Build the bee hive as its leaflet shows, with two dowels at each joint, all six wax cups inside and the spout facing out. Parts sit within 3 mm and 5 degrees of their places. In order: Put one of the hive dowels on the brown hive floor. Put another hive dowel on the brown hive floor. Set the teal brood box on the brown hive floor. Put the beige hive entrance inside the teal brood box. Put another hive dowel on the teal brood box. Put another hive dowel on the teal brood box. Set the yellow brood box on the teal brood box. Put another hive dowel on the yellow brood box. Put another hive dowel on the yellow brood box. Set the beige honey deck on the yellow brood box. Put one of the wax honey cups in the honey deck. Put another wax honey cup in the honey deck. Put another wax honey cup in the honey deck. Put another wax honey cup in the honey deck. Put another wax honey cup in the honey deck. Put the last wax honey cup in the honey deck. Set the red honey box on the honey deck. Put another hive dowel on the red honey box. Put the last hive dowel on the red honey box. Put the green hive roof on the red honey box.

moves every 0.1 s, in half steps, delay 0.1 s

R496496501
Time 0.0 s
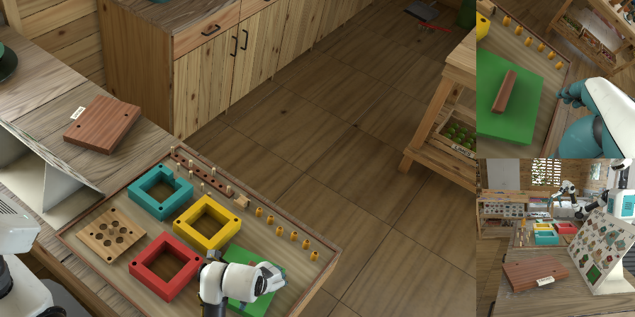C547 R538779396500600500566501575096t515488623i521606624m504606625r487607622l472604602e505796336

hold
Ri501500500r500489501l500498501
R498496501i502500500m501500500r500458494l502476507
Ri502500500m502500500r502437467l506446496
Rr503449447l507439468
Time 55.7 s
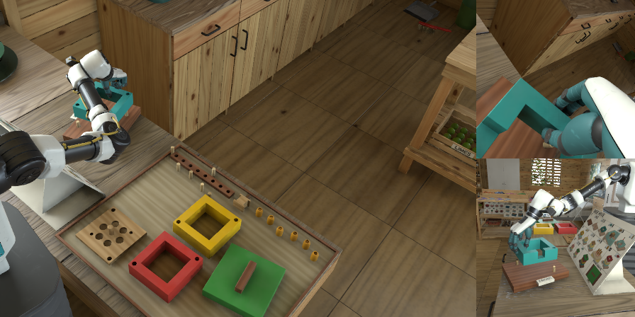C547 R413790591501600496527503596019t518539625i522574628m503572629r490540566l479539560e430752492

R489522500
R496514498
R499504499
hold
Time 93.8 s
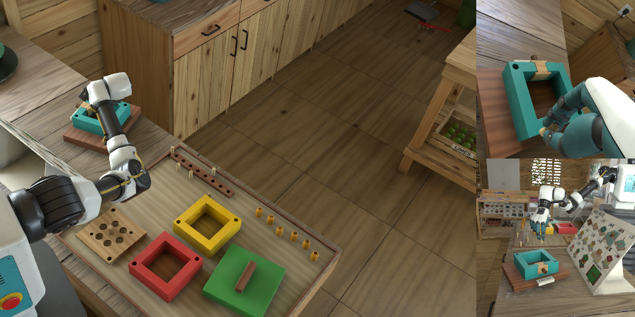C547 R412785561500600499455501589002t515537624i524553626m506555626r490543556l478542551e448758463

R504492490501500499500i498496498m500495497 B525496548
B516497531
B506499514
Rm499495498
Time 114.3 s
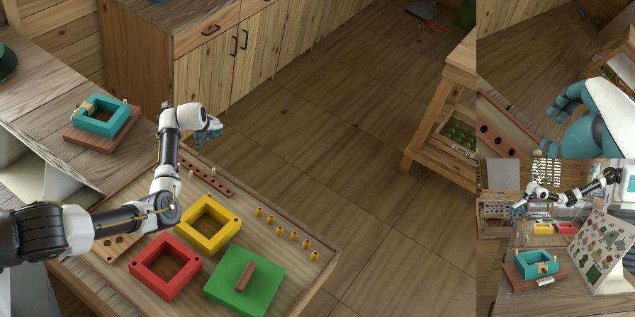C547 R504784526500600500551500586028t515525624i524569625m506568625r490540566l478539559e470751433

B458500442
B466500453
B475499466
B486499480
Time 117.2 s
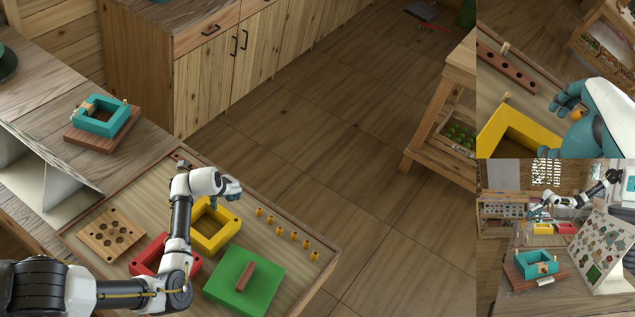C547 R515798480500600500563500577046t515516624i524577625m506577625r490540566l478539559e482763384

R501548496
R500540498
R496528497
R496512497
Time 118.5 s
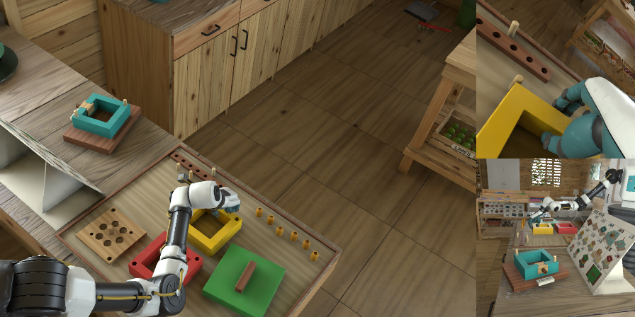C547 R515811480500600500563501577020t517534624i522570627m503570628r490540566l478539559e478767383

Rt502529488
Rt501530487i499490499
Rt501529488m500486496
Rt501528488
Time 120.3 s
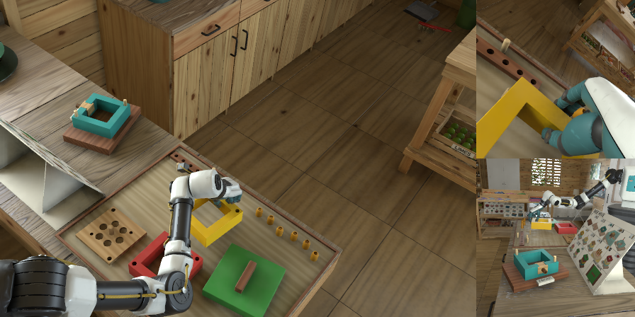C547 R515799480500600500563500577019t518539625i521574628m502572629r490540566l478539559e482763383

R506430499498504502500
R518408501500508502500
R530410502498514502500
R552420504498518502500
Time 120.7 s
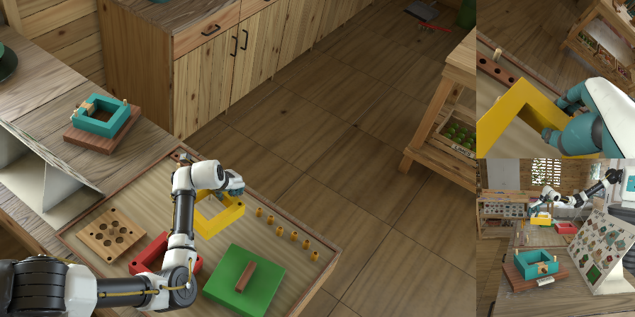C547 R517789480499600499566501575019t518539625i521574628m502572629r490540566l478539559e485759385

R568440505497520504500
R575464502497516504500
R567484500500512502500
R539494499500506500500
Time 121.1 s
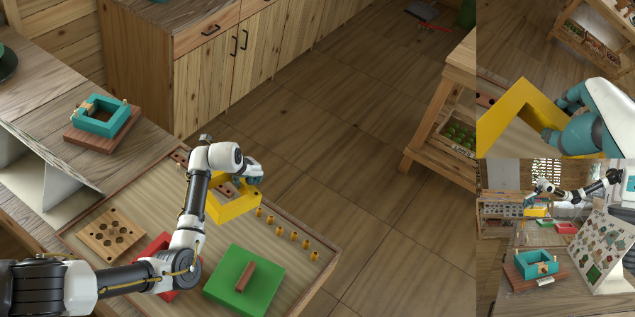C547 R530777482497600498575504566019t518539625i521574628m502571629r490540566l478539559e486751394

R513494496
hold
hold
R496494497
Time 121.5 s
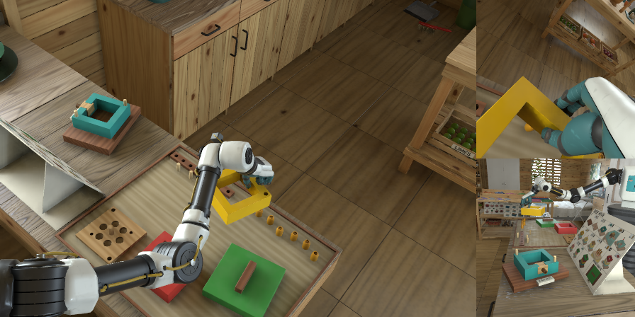C547 R536776482497600498577504564019t518539625i521574628m502571629r490540566l478539559e486749396

hold
B503499507
B509498519
B517497532
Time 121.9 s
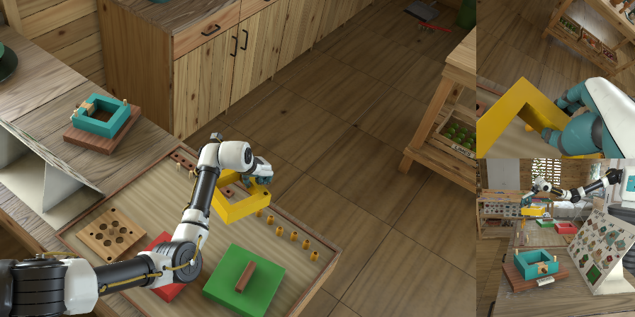C547 R535776483497600498576503565019t518539625i521574628m502572629r490540566l478539559e485749397

B523496543
B528496553
B533495563
B537494570
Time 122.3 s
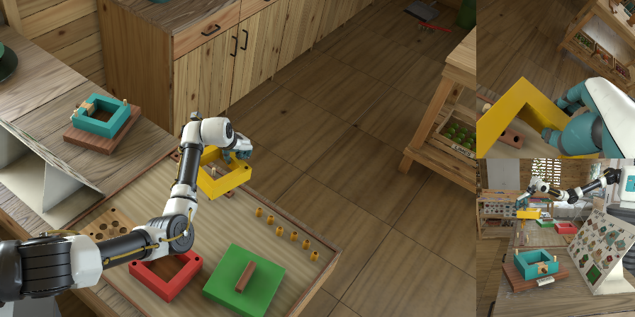C547 R517776510497600498567503574019t518539625i521574628m502571629r490540566l478539559e478749419

B538495573
B539495574
B538495573
B537495571
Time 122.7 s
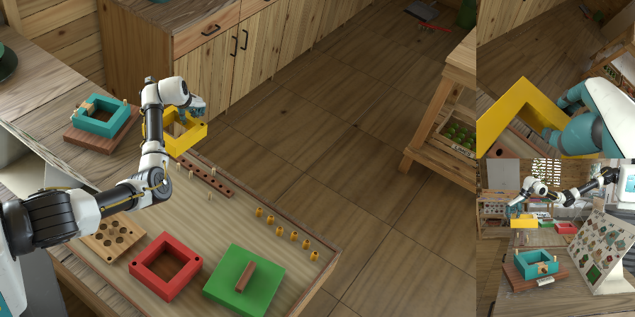C547 R478777553498600497550504587019t519539625i521574628m502571629r490540566l478539559e460749454

B533495565
B530495557
B524496547
B518497535
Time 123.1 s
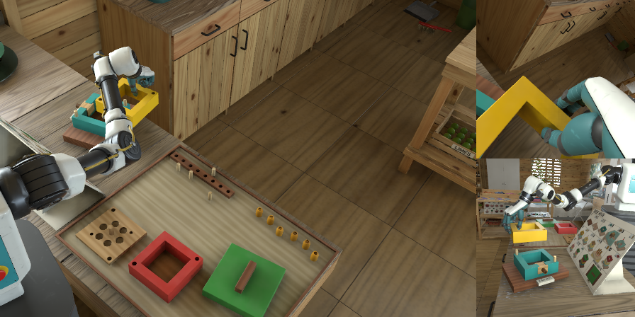C547 R435777583499600497531504595019t519539625i521574628m502571629r490540566l478539559e438749483

B512498523
B505499510
hold
hold
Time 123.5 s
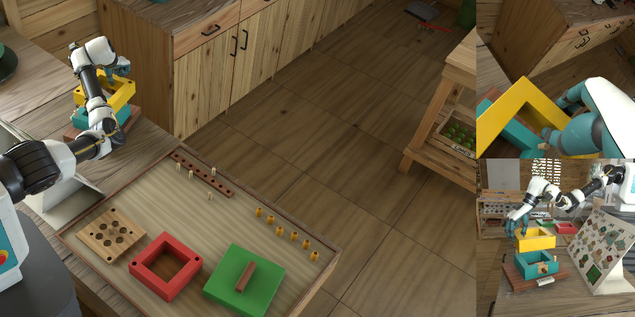C547 R417777592499600497524504597019t519539625i521574628m502571629r490540566l478539559e428749492

hold
R496496498499500501500
R494496500
hold
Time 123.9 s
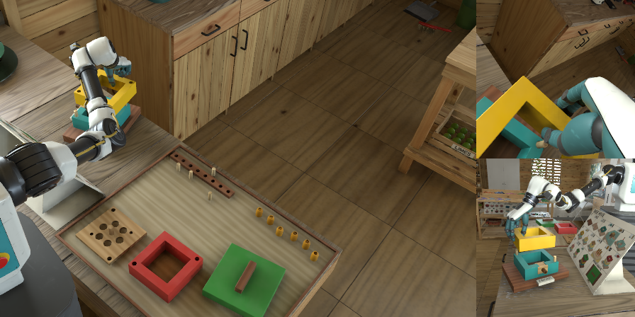C547 R418776591498600497524503597019t519539625i521574628m502571629r490540566l478539559e427749492

hold
hold
R486504494500494500500
R472516496500490500500
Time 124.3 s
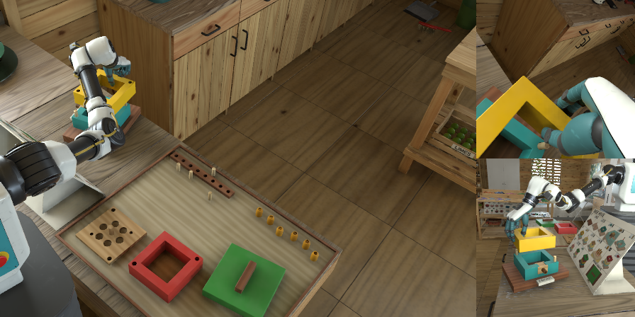C547 R417776592498600497524504597019t519539625i521574628m502571629r490540566l478539559e427749492

R466526499499490499500
R473526501500494500500
R483520500
R496514496
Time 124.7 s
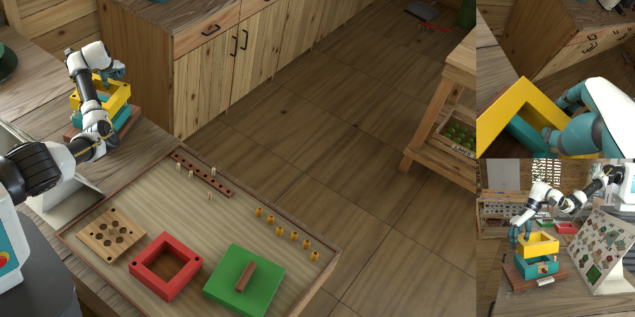C547 R412782592499600497518504598019t519539625i521574628m502571629r490540566l478539559e423752492

R502504496
hold
hold
hold
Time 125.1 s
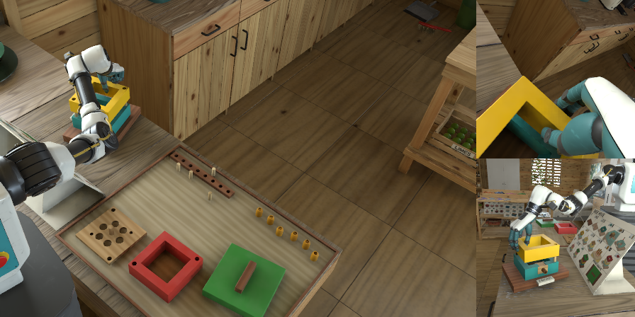C547 R411785592499600497518503598019t519539625i521574628m502571629r490540566l478539559e422752491

hold
hold
R500492494
hold
hold
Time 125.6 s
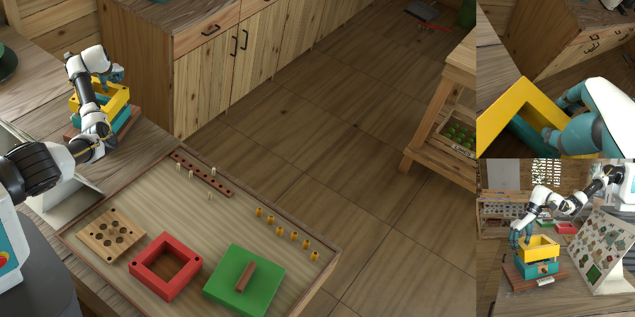C547 R411785592499600497518503598019t519539625i521574628m502571629r490540566l478539559e422752491

hold
R499494496497500500500
R497496497
R497500497
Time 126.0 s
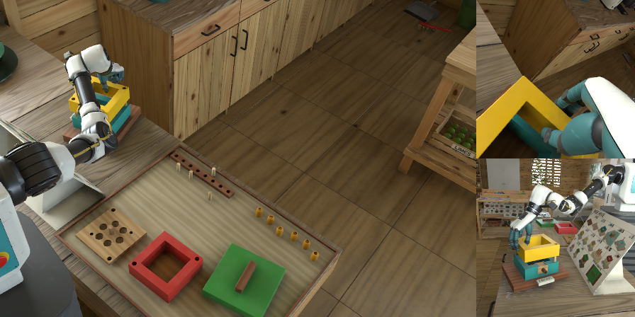C547 R411785592499600496518504598019t519539625i521574628m502571629r490540566l478539559e422752492

R500506497
R502508496
R502508496
hold
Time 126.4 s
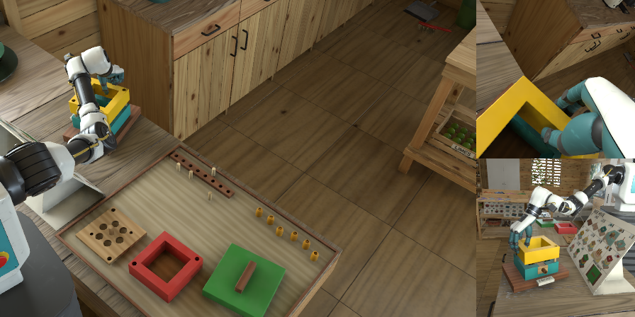C547 R411787592499600496518504598019t519539625i521574628m502571629r490540566l478539559e421753492

hold
hold
R499502496
R499510496499498499500
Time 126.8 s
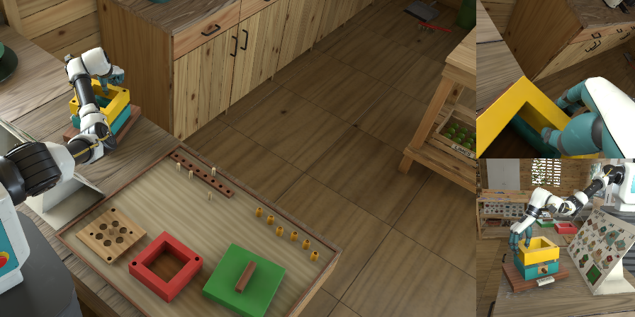C547 R411788592499600496518504598019t519539625i521574628m502571629r490540566l478539559e421753491

R500512494
R500508497
R502506496
R500504494
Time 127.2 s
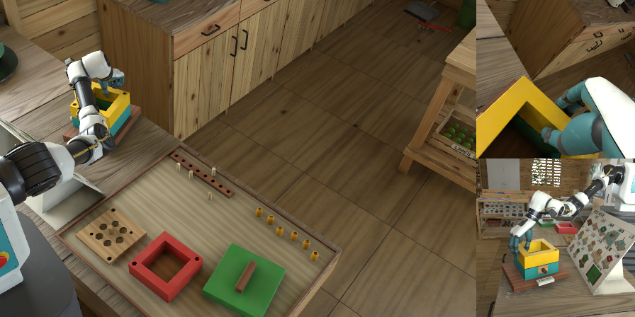C547 R411791592500600496517504598019t519539625i521574628m502571629r490540566l478539559e420754491

hold
hold
R499500496t499514495i500494499m501493498
Rt500499500i500499500m500499500
Rt500498500i499502500m500502500
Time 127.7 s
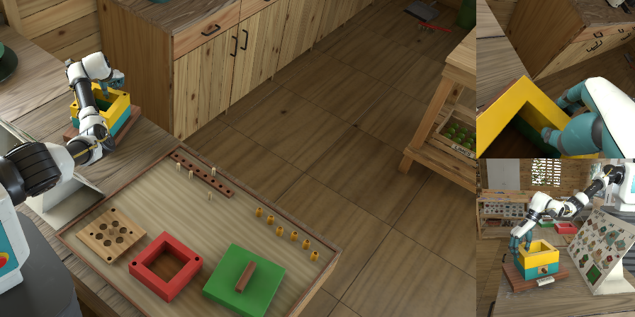C547 R411792592500600496517504598019t519539625i521575628m502572629r490540566l478539559e420754491

Rt500496500i499504500m499504500
Rt499487499i500506498m500508498
Rt497481499i502505497m502510496
Rt497485500i503499498m504502497
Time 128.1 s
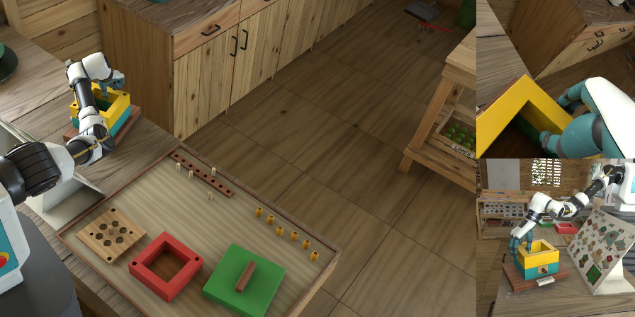C547 R411793592500600495517505598038t518527624i521580627m502580627r490540566l478539559e420754491

Ri503496499m503496499
Rt498498500i502495500m502494500
Ri501496500m501496500
R500490497
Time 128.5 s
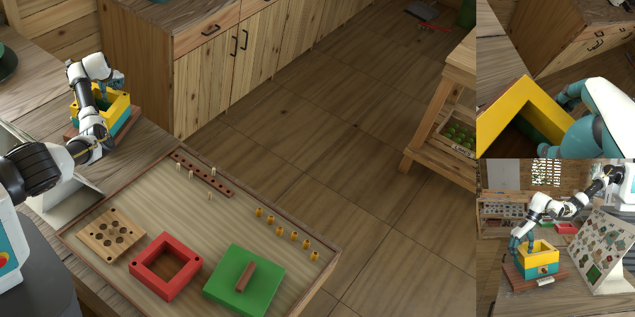C547 R411792592500600495517505598043t516519625i524577626m506576626r490540566l478539559e420754491

R500482497i500497499
R499468496i500497499
R500454494i500497499
R500438494
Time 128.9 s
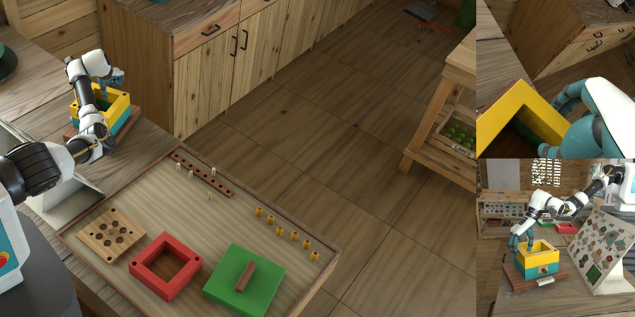C547 R411789592500600495517505598041t515519624i524575625m506575626r490540566l478539559e420753491

R497428494i500497500
R497436494i500499500
R499466496i500501500
hold
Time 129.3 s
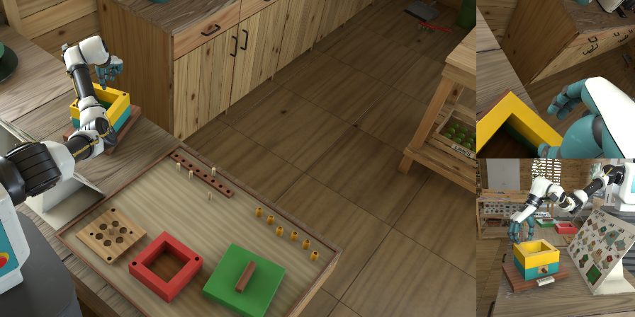C547 R411776592500600495517505598040t515519624i524573625m506575626r490540566l478539559e421750493

hold
hold
hold
B497500498
B489501492
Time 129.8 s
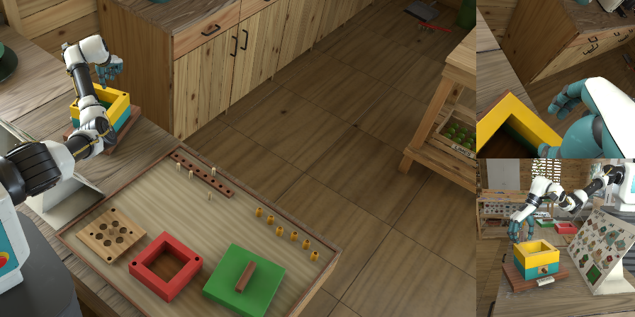C547 R411777592500600495517505598040t515519624i524574625m506575626r490540566l478539559e421749494

B477502484
B465504475
B455505467
B446506461
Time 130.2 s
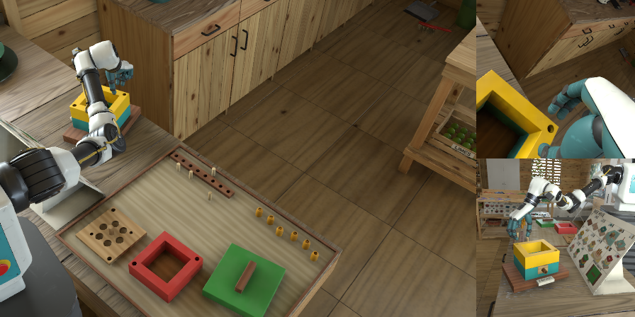C547 R424777584500600495521505598040t515519624i524574625m506575626r490540566l478539559e433750483

B441507457
B438508455
B436508453
B438507454
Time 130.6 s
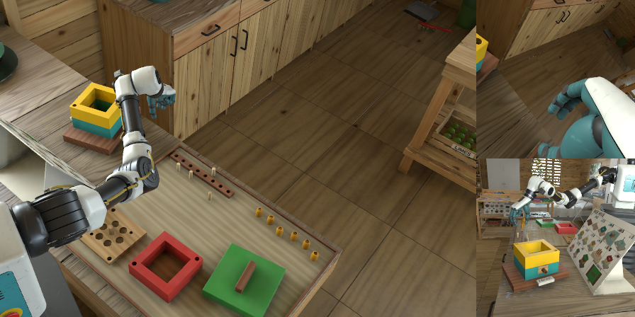C547 R464777553499600495534505594040t515519624i524574625m506575626r490540566l478539559e457750454

B442507458
B447506461
B457505468
B467504476
